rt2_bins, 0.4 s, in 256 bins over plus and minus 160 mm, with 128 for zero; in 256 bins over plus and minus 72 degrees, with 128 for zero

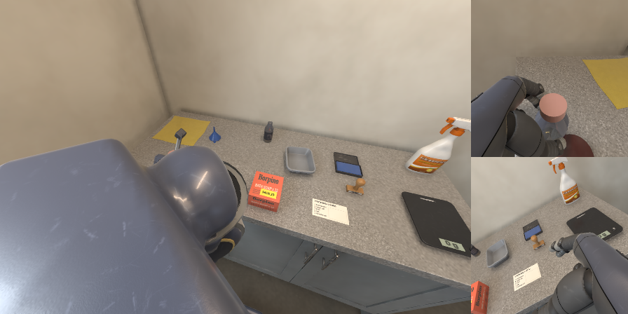R 487 -53 263, -21 82 -53, 98 18 -10, 96, tips 15 -12 123, 24 105 124, 6 106 125, -10 40 66, -22 39 60. L 73 604 131, 42 53 -74, 78 -62 0, 40, tips 15 -18 124, 24 -72 125, 6 -74 125, -10 -42 56, -22 -42 51. Camera 69 74 611, 32 65 -69, 90 -45 0

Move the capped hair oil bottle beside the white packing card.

0 128 128 128 128 128 128 0 128 128 128 128 128 128 128 128 128 128 128 128 128 128 128 168 81 137 128 128 117 188 128 128 128 128 128 128 128 128 128 128 128 128 128 128 128
